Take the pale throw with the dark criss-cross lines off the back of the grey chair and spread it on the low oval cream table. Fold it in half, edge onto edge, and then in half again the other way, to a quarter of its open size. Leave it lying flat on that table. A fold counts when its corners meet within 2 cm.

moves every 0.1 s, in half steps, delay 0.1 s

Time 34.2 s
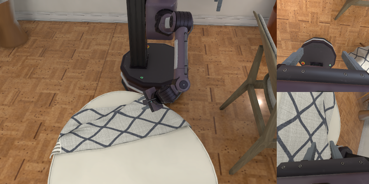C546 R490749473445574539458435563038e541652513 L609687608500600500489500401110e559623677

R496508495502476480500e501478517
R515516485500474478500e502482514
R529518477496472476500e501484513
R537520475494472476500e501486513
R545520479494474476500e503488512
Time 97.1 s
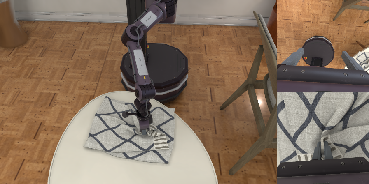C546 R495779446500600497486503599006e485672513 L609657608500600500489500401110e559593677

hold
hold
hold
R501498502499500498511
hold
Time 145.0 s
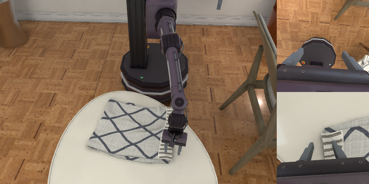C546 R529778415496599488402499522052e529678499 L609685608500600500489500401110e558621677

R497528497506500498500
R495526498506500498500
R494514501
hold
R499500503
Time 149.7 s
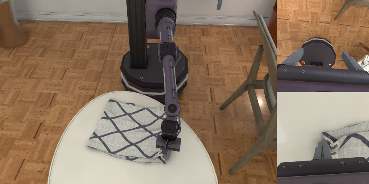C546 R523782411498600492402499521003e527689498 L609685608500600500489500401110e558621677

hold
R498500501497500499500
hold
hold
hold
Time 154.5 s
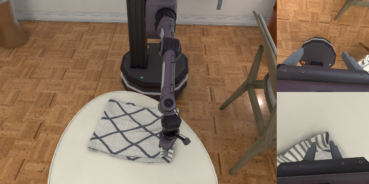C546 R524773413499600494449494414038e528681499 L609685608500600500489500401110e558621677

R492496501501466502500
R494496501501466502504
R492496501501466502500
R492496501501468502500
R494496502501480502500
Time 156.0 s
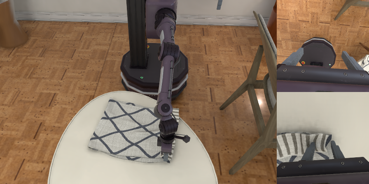C546 R522783413499600492485492401045e528688498 L609685608500600500489500401110e558621677

hold
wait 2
R499500503
hold
R499500503498500501500
hold
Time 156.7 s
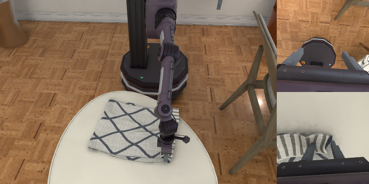C546 R522783413499600491486491401045e528688498 L609685608500600500489500401110e558621677

hold
R497500503500500500493
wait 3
R499500503
R499500503
R500500504499500498492
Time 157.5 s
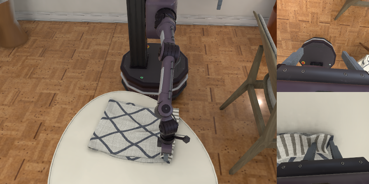C546 R522783413499600492486491401038e528688498 L609685608500600500489500401110e558621677

hold
R501500506500500500492
R499500509
R499498507500500500493
R499500509
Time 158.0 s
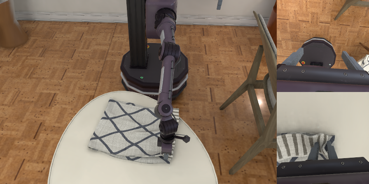C546 R522783414499600492486492401017e529687498 L609685608500600500489500401110e558621677

R499498509500500500492
R499498509500500500492
R499498509
R499496509
hold
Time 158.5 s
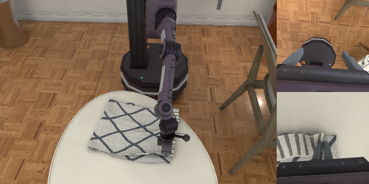C546 R522783416499600492486492401006e530684498 L609685608500600500489500401110e558621677

R501496506
R501496506
R500498504
R499498503500500500495
R499498503
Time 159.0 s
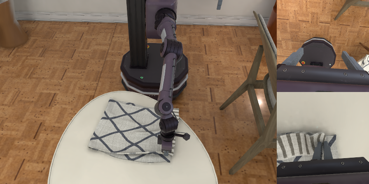C546 R523783417499600492486492401006e530683498 L609685608500600500489500401110e558621677

hold
hold
hold
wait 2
R498488496
R498480490
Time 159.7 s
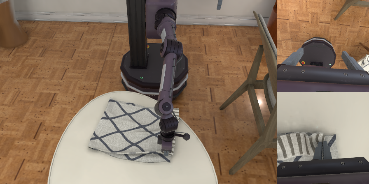C546 R523783417499600492486492401003e530683498 L609685608500600500489500401110e558621677

R496492486
R496506484
hold
R497498499497500499500
hold
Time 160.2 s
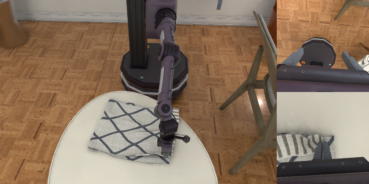C546 R522782413499600492486492401003e528687498 L609685608500600500489500401110e558621677

hold
hold
hold
R498496501500500500535
R500496500
R499496494
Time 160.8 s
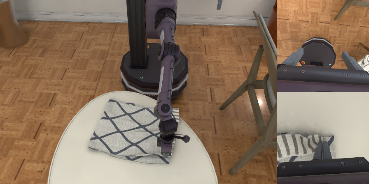C546 R522782413499600491486491401005e528687498 L609685608500600500489500401110e558621677

R496496486
R495494487
R498490494
R499472503
R499454509
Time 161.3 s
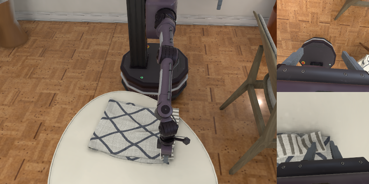C546 R522780410499600492486491401038e526690498 L609685608500600500489500401110e558621677

R498440520
R494438531
R492458523
R495486509
hold
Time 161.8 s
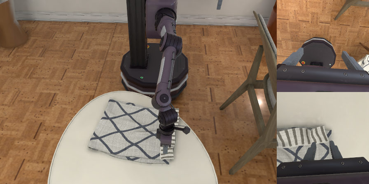C546 R521768415499600491486491401038e529677500 L609685608500600500489500401110e558621677

hold
R501496502
hold
R505502507500500500491
R514512518500502500500
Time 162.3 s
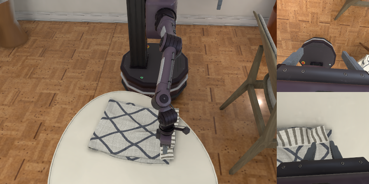C546 R521769415499600491486491401038e530677500 L609685608500600500489500401110e558621677

R520518526502504499482
R521518530
R521518528500502500475
R522518527500502500500
R518520523502502499500
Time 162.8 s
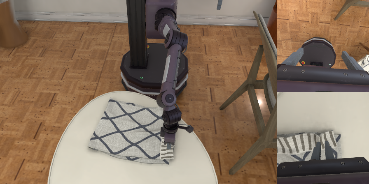C546 R527775422499600492483492402011e537672501 L609685608500600500489500401110e558621677

R513520514502502499497
R507524506
R500524496
R496518486
R495512483
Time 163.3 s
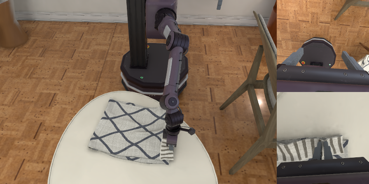C546 R529781423499600493482493402006e537677500 L609685608500600500489500401110e558621677

R493508479
R492504477
R491490480
R488468488
R481450497
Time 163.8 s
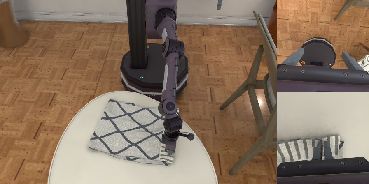C546 R527780417499600493482493402006e532682499 L609685608500600500489500401110e558621677

R470438500
R470450500
R485478500
R496496502
hold
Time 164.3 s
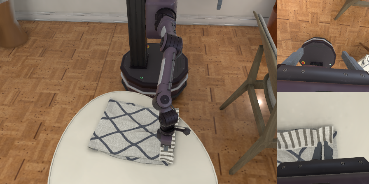C546 R522771417499600493482493402006e530677500 L609685608500600500489500401110e558621677

hold
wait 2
R502496499
hold
R500498500
hold
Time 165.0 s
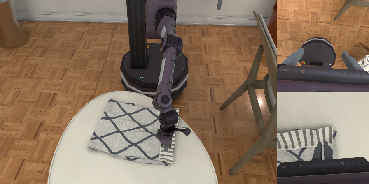C546 R522770416499600493482493402006e530677499 L609685608500600500489500401110e558621677

hold
R457494521499494509510
R413490541498488516519
R400484547499488518500e523476508
R401486544499488518528e521490504
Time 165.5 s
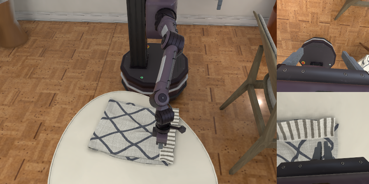C546 R510769422492599492488491401006e534672501 L609685608500600500489500401110e558621677

R401490542499488518500
R400490540499488518518
R399492534501488517500
R400496525499488518500
R399502517500486520500
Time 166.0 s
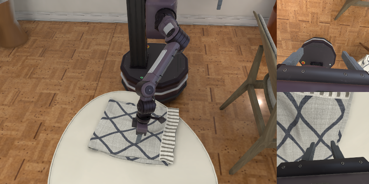C546 R482767432476597489502489401043e537673501 L609685608500600500489500401110e558621677

R398504511500486520500
R396508501498486520500
R396512494498486520500
R395514488499488518500
R395514484497488519500
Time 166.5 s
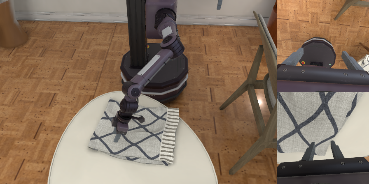C546 R453770433460590484517491402043e527684498 L609685608500600500489500401110e558621677

R395516484498486520500
R403514482497486519500
R441510490498492510500
hold
hold
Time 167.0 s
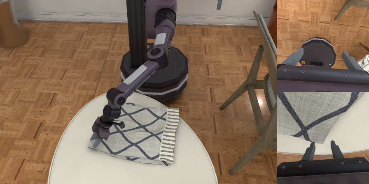C546 R431774429450584479528493404043e515697499 L609685608500600500489500401110e558621677

hold
R500500500500500500500
hold
R499508503
R501524502
